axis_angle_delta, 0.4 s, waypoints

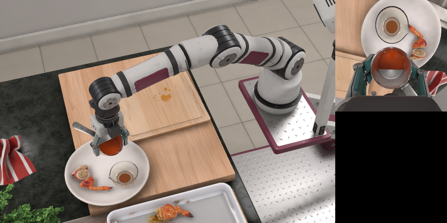R 928 170 141, 3 -11 -99, 95 31 0, 77. Camera 1022 1237 1445, -17 -65 -74, -96 28 -3

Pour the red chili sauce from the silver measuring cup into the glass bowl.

position: -0.3 2.0 -0.1; rotation: -0.95 -0.31 -0.01 8.4; gripper: 6.0
